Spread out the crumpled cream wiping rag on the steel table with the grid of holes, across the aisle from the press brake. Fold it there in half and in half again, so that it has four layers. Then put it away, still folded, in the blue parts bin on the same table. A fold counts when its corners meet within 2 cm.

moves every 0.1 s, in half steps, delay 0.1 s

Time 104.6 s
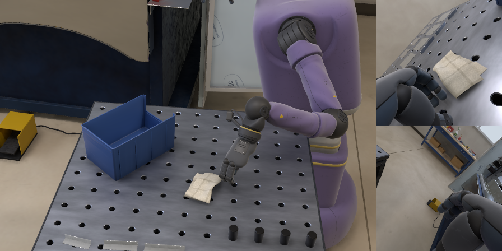C537 R529691695500600500401500517083t517489604i526592607m507592607e543667764 L536749518500600501548500588022t517478605i526441606m507441606e614732562

L500500500
L501498502
hold
hold
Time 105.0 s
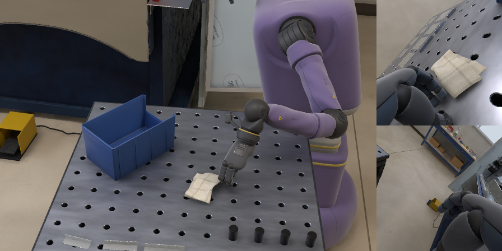C537 R529691695500600500401500517083t517489604i526592607m507592607e543667764 L536750518500600500548500588022t517478605i526441606m507441606e614732562

L495496504
L490496506
L487496506
L487496506
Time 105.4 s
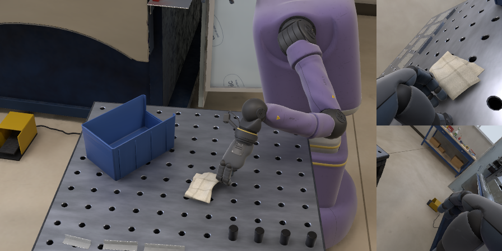C537 R529691695500600500401500517083t517489604i526592607m507592607e543667764 L534750518500600500548500588022t517478605i526441606m507441606e613732561

L487498506
L490496506
L494496505
hold
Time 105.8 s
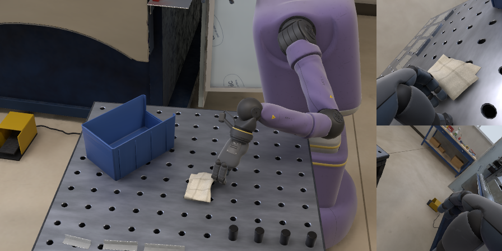C537 R529691695500600500401500517083t517489604i526592607m507592607e543667764 L531750519500600500548500588022t517478605i526441606m507441606e611731560

hold
hold
L501476502500512500500
L501460502500524500500
L493466504498532501500e498482491
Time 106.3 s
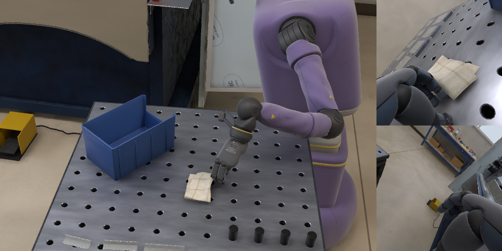C537 R529691695500600500401500517083t517489604i526592607m507592607e543667764 L531748519500600500551500586022t517478605i526441606m507441606e610731560

L481482505498536501500
L474490506500536500500
L472492508500536500500
L474494509498536501500
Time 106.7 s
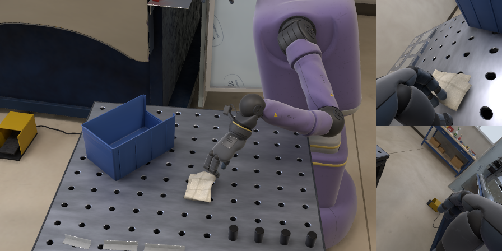C537 R529691695500600500401500517083t517489604i526592607m507592607e543667764 L527744520500600500571500570022t517478605i526441606m507441606e609728558

L475494508500536503500
L474496506501536502500
L472496508500536500500
L472500508498538501500
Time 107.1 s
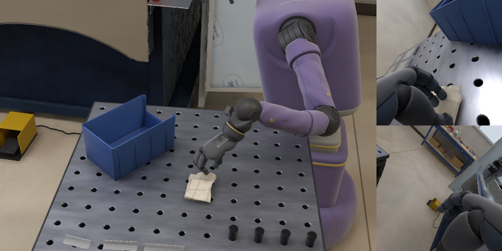C537 R529691695500600500401500517083t517489604i526592607m507592607e543667764 L521744521500600501588500548022t517478605i526441606m507441606e605726557

L474506506498536501500
L474512506498536501500
L474510506498534501500
L484506503500520500500
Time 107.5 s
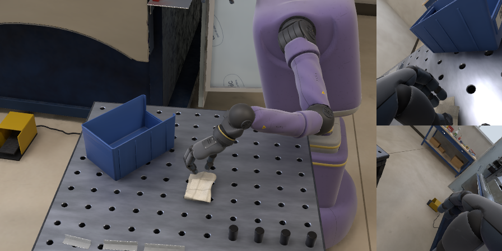C537 R529691695500600500401500517083t517489604i526592607m507592607e543667764 L514746522500600500598500522022t517478605i526441606m507441606e600724555

hold
hold
hold
hold
L504500505500514500500
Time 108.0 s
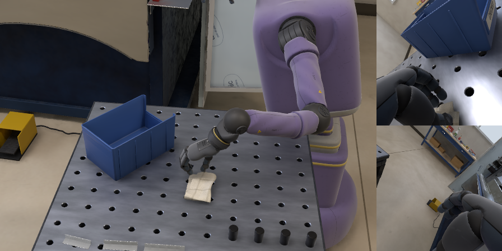C537 R529691695500600500401500517083t517489604i526592607m507592607e543667764 L512747523500600500599500513022t517478605i526441606m507441606e598723555

L505504509500528500500
L505506509500532503500e492492496
L505504509500532503500
L505506506500524500500
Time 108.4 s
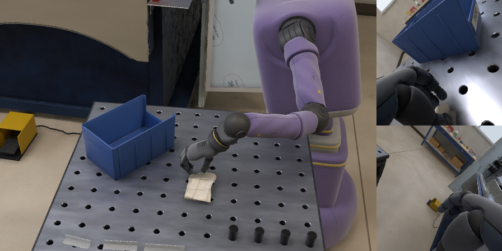C537 R529691695500600500401500517083t517489604i526592607m507592607e543667764 L512749524500600500600500496022t517478605i526441606m507441606e597722554

L504508505500516500500
L504512505
L504510502
L503504500
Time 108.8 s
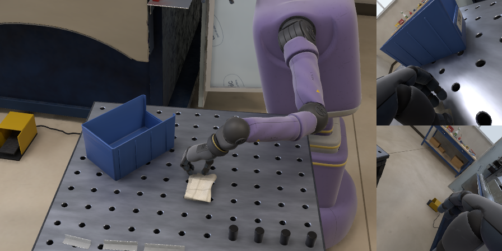C537 R529691695500600500401500517083t517489604i526592607m507592607e543667764 L513751525500600500599500483022t517478605i526441606m507441606e596722554

L503502500
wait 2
L501500502t500496500i500505500m500505500
L500500503
L497500503500500500500t500496500
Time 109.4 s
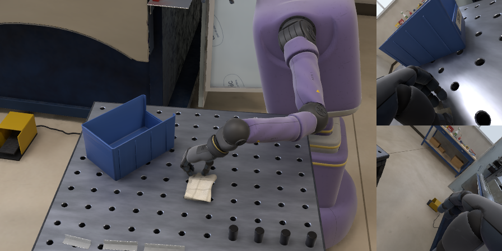C537 R529691695500600500401500517083t517489604i526592607m507592607e543667764 L512752525500600500599500483020t517478605i526442606m507442606e596722554

L497500503t500497500i500504500m500504500
L497500503t500497500
L497500503500500500500t500501500i500499500m500499500
Lt500497499i500502499m500501500
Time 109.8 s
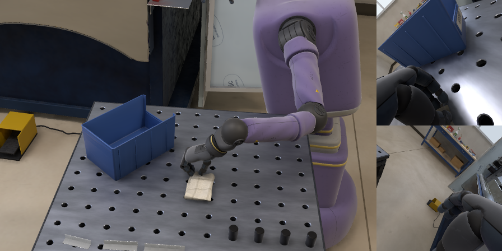C537 R529691695500600500401500517083t517489604i526592607m507592607e543667764 L511752525500600500598500483010t517473605i526448606m507448606e595722554

Lt500493498i500505498m500502499
Lt500492498m500503499
hold
Li500503499
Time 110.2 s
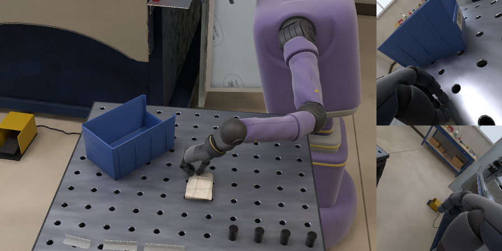C537 R529691695500600500401500517083t517489604i526592607m507592607e543667764 L511752525500600500598500482003t517468604i526450605m507450605e595721554

Lm500500501
L503496500
L503482500t500499500
L503466500t500498500i500503500
L506464498500490500500i500503499
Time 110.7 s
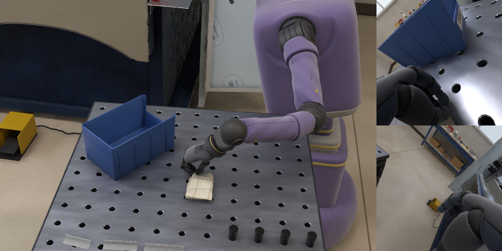C537 R529691695500600500401500517083t517489604i526592607m507592607e543667764 L511751525500600500598500483000t517466603i526452605m507452605e594721554

L510472494500476500500m500501500
L515478490500468500500t500500501i500502499
L514482488500464500500t500501501i500501500m500499501
L514484488500464500500t500502501
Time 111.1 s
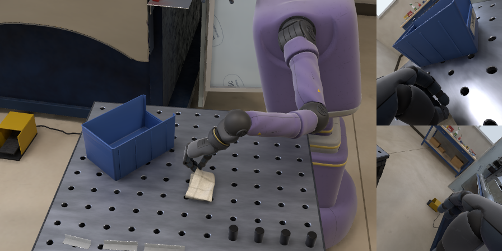C537 R529691695500600500401500517083t517489604i526592607m507592607e543667764 L513745523500600500600500498000t517466604i526452605m507452605e596721554

L514484488500466500500m500499501
L514482488500466500500e513496500
L515484487500464500500t500502500
L514484488500464500500i500500501
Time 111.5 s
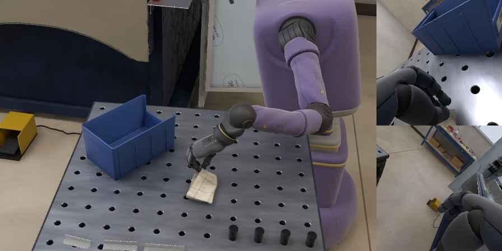C537 R529691695500600500401500517083t517489604i526592607m507592607e543667764 L515742520500600500597500525000t517467605i526452606m507452606e600722555

L512486490500466500500
L512486490500466500500
L512488490502466499500
L509490489502466499500
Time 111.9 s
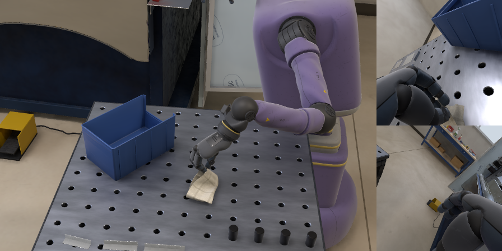C537 R529691695500600500401500517083t517489604i526592607m507592607e543667764 L518740517500600500587500550002t517469605i526452606m507452606e602722555

L508492491499464498500
L506492492499464498500t500501501
L506492492500466500500
L506494492500466500500
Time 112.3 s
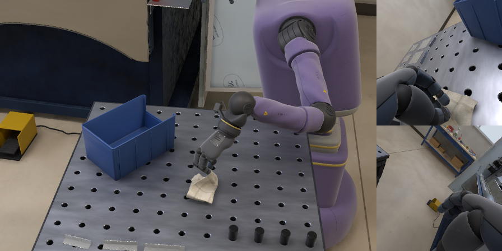C537 R529691695500600500401500517083t517489604i526592607m507592607e543667764 L519738515500600500570500571002t517469605i526452606m507452606e601722555

L506494492500466500500t500499500
L505494493500478500500
L504496499500492500500t500501500i500497500m500497500
hold
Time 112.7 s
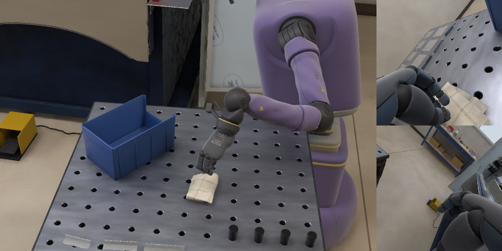C537 R529691695500600500401500517083t517489604i526592607m507592607e543667764 L520738513500600500553500585003t517470606i526452606m507452606e600721554

hold
L501496502
L497498503500498500500t500505500i500494500m500494500
L479510512500492500500t500508500i500492500m500492500e485486494
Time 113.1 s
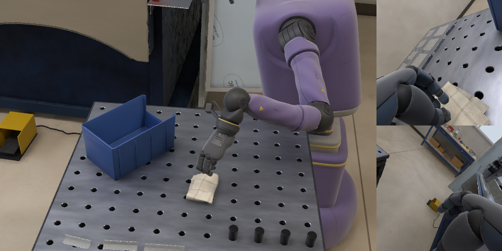C537 R529691695500600500401500517083t517489604i526592607m507592607e543667764 L520738513500600500552500585007t517471606i526449606m507449606e600721554

L461522522500488500500i500493500m500493500e475478492
L454530523500484500500
L458530522500484500500
L473530515
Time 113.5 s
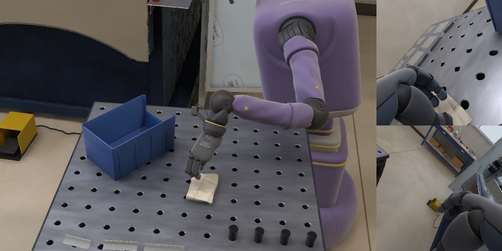C537 R529691695500600500401500517083t517489604i526592607m507592607e543667764 L511744517500600500543500590022t516478606i526441607m507441607e595717553

L490530506
L500530503500498500500
L503524503
L504512502
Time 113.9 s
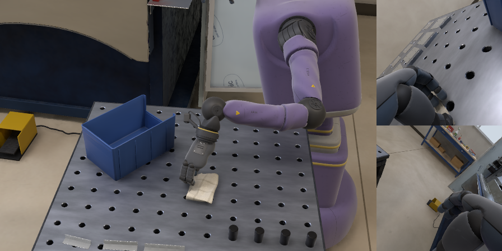C537 R529691695500600500401500517083t517489604i526592607m507592607e543667764 L508751518500600500541500591022t516479606i526441607m507441607e593716553

L504504502
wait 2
L504502502t500494500i500504500m500504500
L504500502
Li500504500m500504500
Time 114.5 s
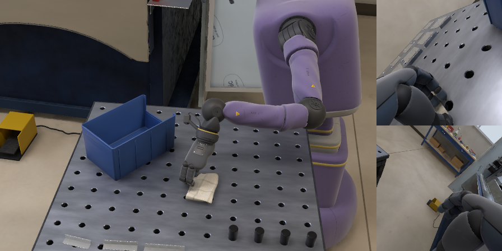C537 R529691695500600500401500517083t517489604i526592607m507592607e543667764 L508751518500600500541500591021t516478606i526442606m507442606e593717553

Lt500495500i500504501m500504501
L504498502t500495500i500504501m500504501
Lt500495500i500504500m500504500
Lt500495500i500505500m500505500
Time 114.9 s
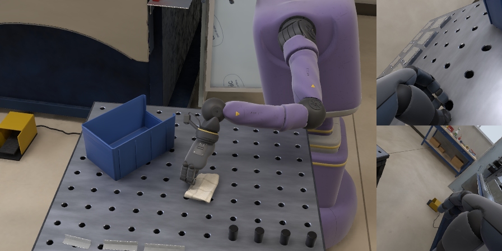C537 R529691695500600500401500517083t517489604i526592607m507592607e543667764 L508751518500600500541500591008t516471606i526448607m507448607e593717553

Lt500495500i500505500m500505500
Lt500495500i500505500m500505500
Lt500494500i500505500m500505500
Li500505500m500505500
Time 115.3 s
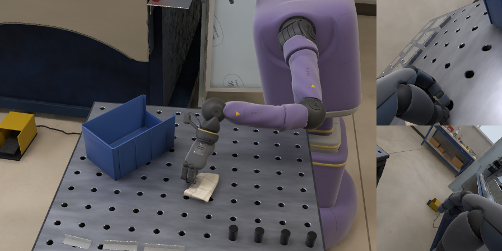C537 R529691695500600500401500517083t517489604i526592607m507592607e543667764 L508751518500600500541500591000t517466606i526453607m507453607e593717553

Li500506500m500500499
Lt500494498i500503499m500502499
L504492502t501488496i500507497m500506498
L506464498
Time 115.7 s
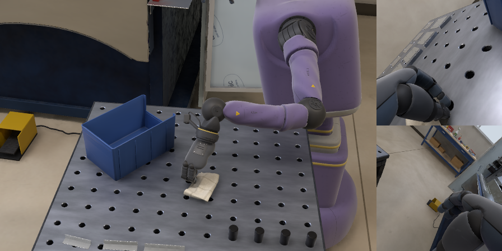C537 R529691695500600500401500517083t517489604i526592607m507592607e543667764 L509751518500600500541500591000t517466607i526454607m507454607e593717553

L506436492t500489497m500505498
L509422489
L512418487498500501500
L516414479496494501500m500505498e488472495
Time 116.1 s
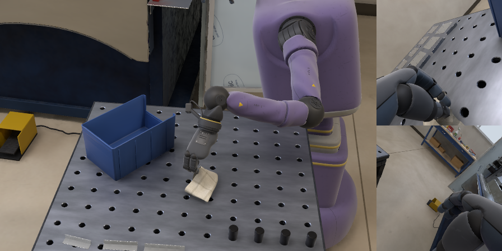C537 R529691695500600500401500517083t517489604i526592607m507592607e543667764 L510738516500600500541500591000t517465607i526455608m507455608e591715552

L521412472494488502500
L524410469494488502500
L525406468494488502500
L527406467493486501500
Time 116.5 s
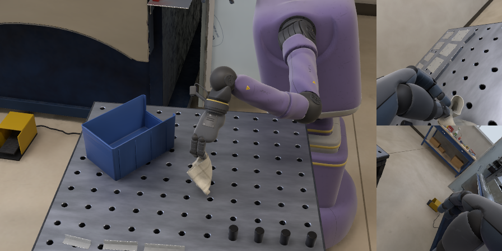C537 R529691695500600500401500517083t517489604i526592607m507592607e543667764 L514719509498600497533504594000t517465607i526455608m507455608e589710552

L528408468493484501500
L527408470493484501500
L528408471493484501500
L530406470493484501500
